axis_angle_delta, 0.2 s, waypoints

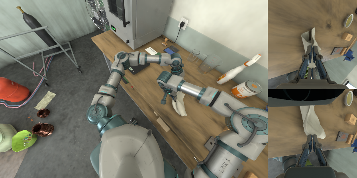R 438 -12 1012, 23 -50 -83, 12 -83 54, 2. L 546 5 1012, 2 -55 -84, 12 -83 55, 3. Base. Camera 84 44 1589, 34 31 -89, 66 -75 0

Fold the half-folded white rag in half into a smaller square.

right position: -0.4 3.2 -2.2; rotation: -0.83 0.56 0.01 0.1; gripper: 0.0
left position: -0.5 3.1 -2.3; rotation: -0.69 0.73 -0.01 0.6; gripper: 0.5
